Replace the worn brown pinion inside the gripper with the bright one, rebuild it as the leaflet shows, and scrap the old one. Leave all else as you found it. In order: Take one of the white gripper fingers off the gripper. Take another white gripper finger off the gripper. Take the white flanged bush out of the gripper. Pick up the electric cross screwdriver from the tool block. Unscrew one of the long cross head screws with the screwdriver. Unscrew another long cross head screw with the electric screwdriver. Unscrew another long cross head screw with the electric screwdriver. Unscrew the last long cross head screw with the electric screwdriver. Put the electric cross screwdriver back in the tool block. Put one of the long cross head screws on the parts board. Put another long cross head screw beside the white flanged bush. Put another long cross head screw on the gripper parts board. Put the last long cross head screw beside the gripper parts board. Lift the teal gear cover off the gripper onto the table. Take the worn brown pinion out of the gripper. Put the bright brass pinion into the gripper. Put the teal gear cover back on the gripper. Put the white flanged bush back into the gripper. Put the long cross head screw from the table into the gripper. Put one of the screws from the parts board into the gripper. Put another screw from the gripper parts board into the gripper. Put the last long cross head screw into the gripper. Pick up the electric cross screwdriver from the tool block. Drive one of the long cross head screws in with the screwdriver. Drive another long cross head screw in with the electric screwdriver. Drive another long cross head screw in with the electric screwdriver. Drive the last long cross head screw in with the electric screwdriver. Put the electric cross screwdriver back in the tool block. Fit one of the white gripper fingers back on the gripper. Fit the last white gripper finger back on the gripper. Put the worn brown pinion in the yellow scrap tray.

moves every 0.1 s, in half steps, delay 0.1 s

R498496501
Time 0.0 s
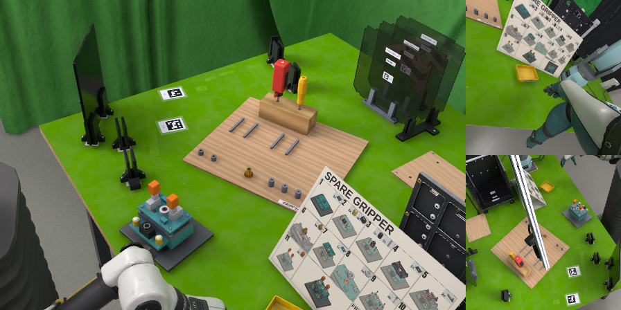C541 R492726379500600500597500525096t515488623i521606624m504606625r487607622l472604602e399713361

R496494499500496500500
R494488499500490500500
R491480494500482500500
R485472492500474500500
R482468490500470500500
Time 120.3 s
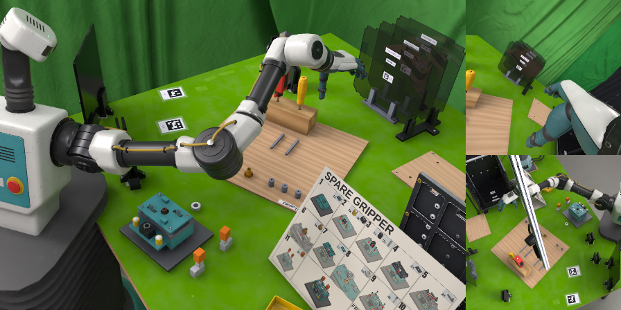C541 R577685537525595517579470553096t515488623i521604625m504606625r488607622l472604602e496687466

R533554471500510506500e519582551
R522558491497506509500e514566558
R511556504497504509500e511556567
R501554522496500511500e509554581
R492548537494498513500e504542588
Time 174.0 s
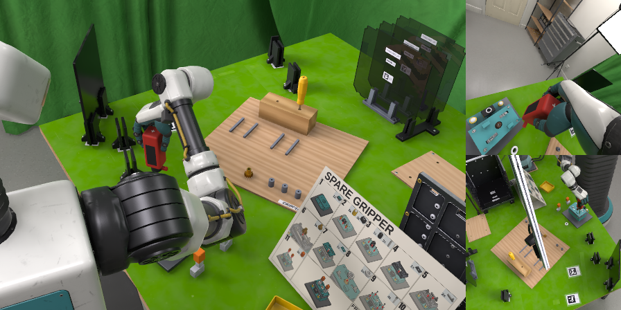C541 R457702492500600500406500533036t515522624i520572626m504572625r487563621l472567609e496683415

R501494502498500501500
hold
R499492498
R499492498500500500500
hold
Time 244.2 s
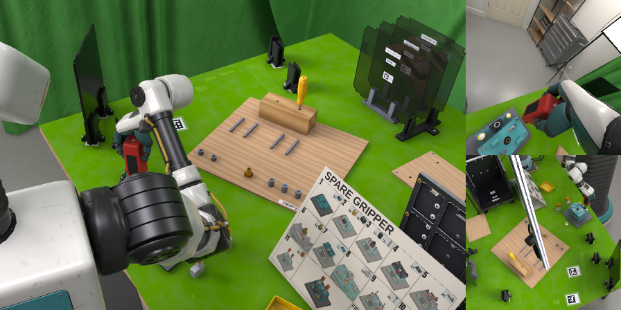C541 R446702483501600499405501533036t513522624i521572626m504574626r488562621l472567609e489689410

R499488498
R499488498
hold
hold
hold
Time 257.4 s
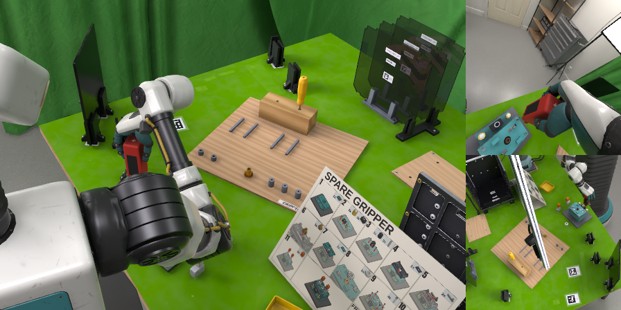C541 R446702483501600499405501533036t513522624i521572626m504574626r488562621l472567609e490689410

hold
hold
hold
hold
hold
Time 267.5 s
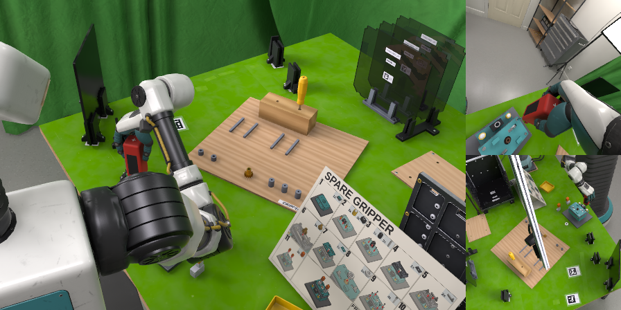C541 R446702483501600499405501533036t514522624i521572626m504574626r488562621l472567609e490689410

R497494497
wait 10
R499494498
hold
hold
hold
hold
hold
hold
hold
hold
R497494497
hold
hold
hold
R499494496
hold
hold
hold
R499496498
R499498498
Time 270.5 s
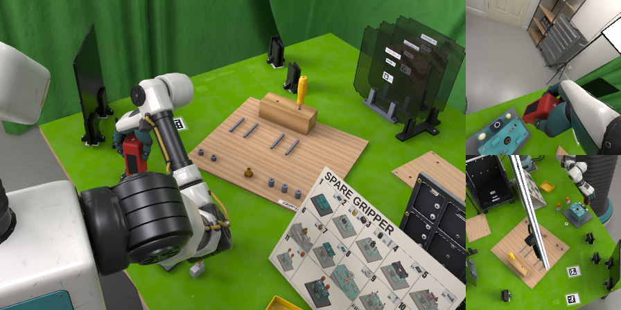C541 R446701483501600499405501533036t514522624i521572626m504574626r488562621l472567609e490689411

hold
R499500496
hold
R497500497
hold
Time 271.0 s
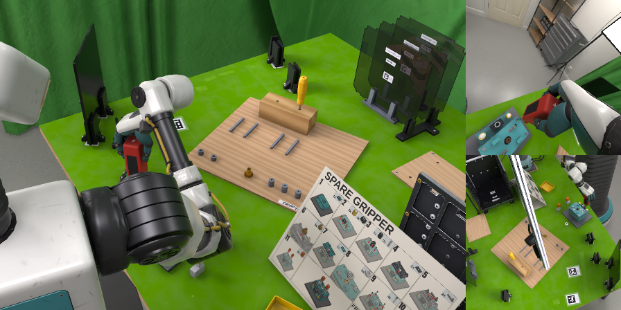C541 R446702483501600499405501533036t514522624i521572626m504574626r488562621l472567609e490689410

R499500496
hold
R499498498
hold
hold
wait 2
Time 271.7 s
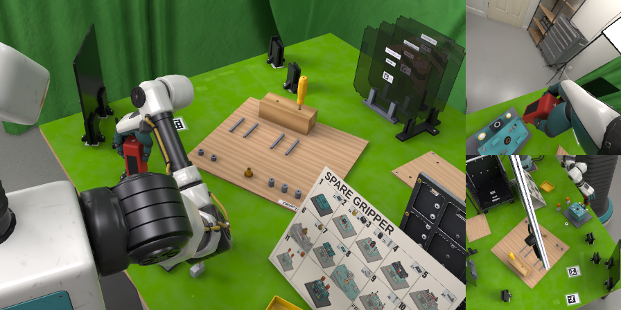C541 R446702483501600499405501533036t514522624i521572626m504574626r488562621l472567609e489689410

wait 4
R499502496
R499504496
hold
R499504498
hold
R499506498
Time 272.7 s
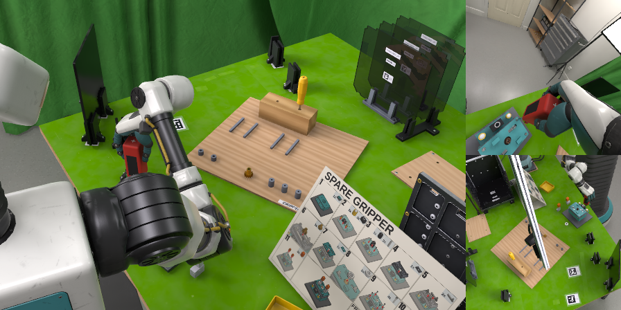C541 R446702482500600499405501533036t514522624i521572626m504574626r488562621l472567609e490689410

hold
R499506498
hold
hold
hold
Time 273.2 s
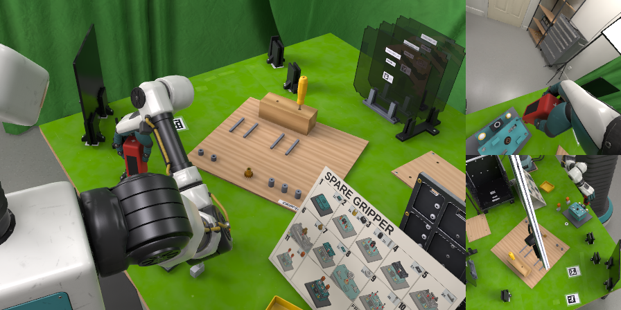C541 R446702482500600499405501533036t514522624i521572626m504574626r488562621l472567609e490689410

hold
hold
hold
hold
hold
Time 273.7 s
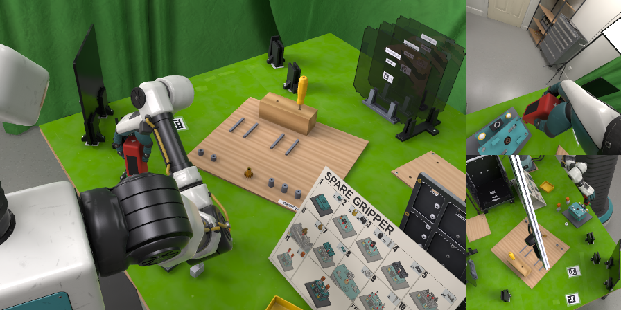C541 R446702482500600499405501533036t514522624i521572626m504574626r488562621l472567609e490689410

hold
hold
hold
hold
hold
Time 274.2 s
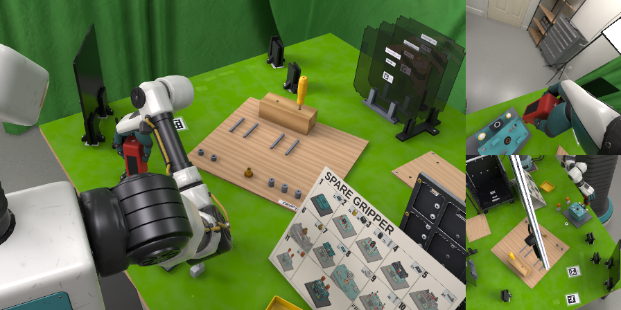C541 R446702482500600499405501533036t514522624i521572626m504574626r488562621l472567609e490689410

R499504498
hold
R499506498
hold
hold
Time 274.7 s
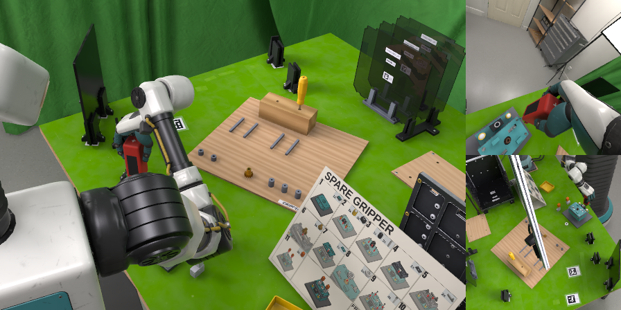C541 R446702483500600499405501533036t514522624i521572626m504574626r488562621l472567609e490689410

hold
hold
hold
hold
hold
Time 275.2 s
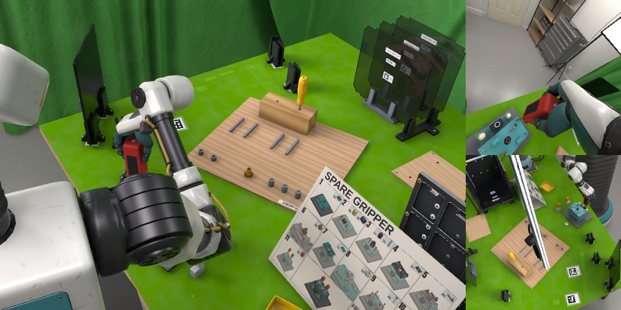C541 R446702482500600499405501533036t514522624i521572626m504574626r488562621l472567609e490689410

hold
hold
hold
hold
hold
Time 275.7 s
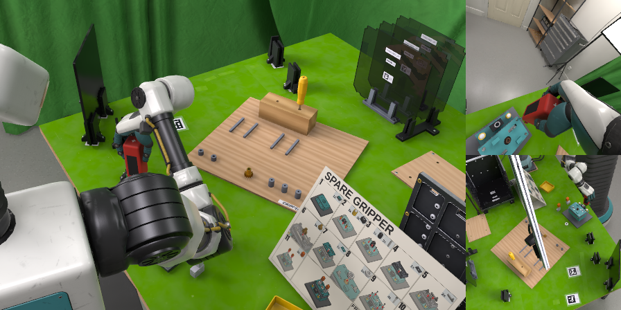C541 R446702482500600499405501533036t514522624i521572626m504574626r488562621l472567609e490689410

hold
hold
hold
hold
hold
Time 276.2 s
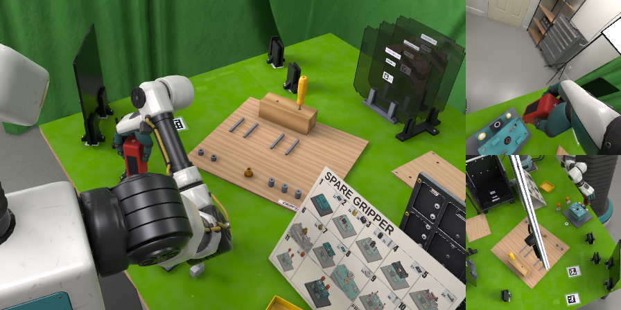C541 R446702482500600499405501533036t514522624i521572626m504574626r488562621l472567609e490689410

hold
hold
hold
hold
hold
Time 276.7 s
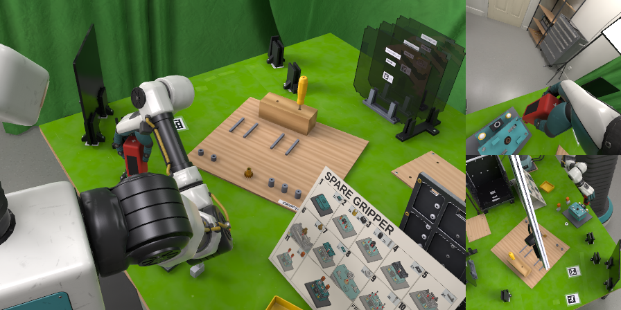C541 R446702482500600499405501533036t514522624i521572626m504574626r488562621l472567609e490689410

hold
hold
hold
hold
hold
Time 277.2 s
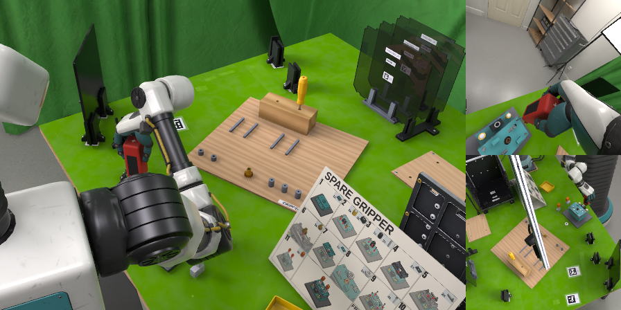C541 R446702482500600499405501533036t514522624i521572626m504574626r488562621l472567609e490689410

hold
hold
hold
hold
hold
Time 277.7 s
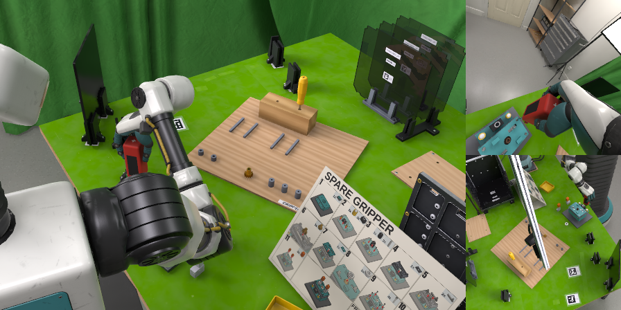C541 R446702482500600499405501533036t514522624i521572626m504574626r488562621l472567609e490689410

hold
hold
hold
R498496499500500500500
hold
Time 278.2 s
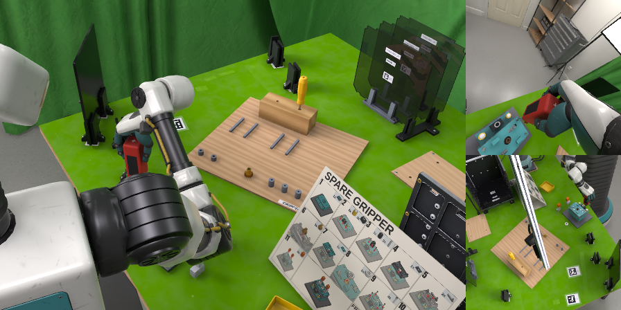C541 R446702482500600499405501533036t514522624i521572626m504574626r488562621l472567609e490689410

hold
hold
hold
R499492496
R499490496
